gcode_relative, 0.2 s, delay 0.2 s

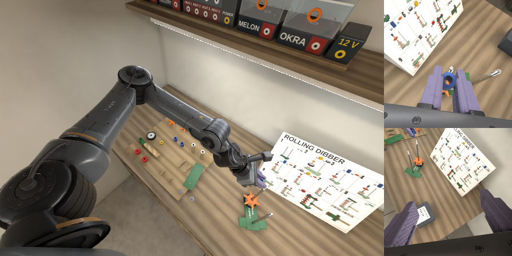R 542 -398 553, 30 66 -69, 94 -10 32, 94. L 520 101 256, 52 -49 -70, -68 -73 0, 20. Base. Camera 199 63 837, 32 52 -79, 85 -53 0

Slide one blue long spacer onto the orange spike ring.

T2 G91 G1 X4.8 Y-7.6 Z-2.1 A0.0 B0.0 C0.0 S9.3
